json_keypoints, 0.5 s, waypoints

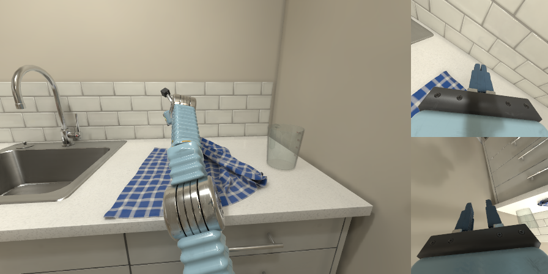R 306 139 990, 37 53 -76, -82 58 0, 30. L -86 856 1053, -21 91 -36, 91 31 27, 2. Camera -21 95 1203, 9 95 -29, 100 -9 0
{"right": {"points": [261.1, 75.9, 1081.9, 326.3, 124.8, 990.3, 285.3, 153.7, 990.3]}, "left": {"points": [-61.6, 746.9, 1096.2, -76.4, 859.5, 1056.1, -96.2, 852.8, 1050.3]}}

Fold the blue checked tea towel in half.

{"right": {"points": [261.1, 75.8, 1082.0, 326.3, 124.7, 990.3, 285.3, 153.6, 990.3]}, "left": {"points": [-87.4, 771.7, 1025.0, -125.7, 876.6, 979.8, -143.7, 868.0, 979.6]}}
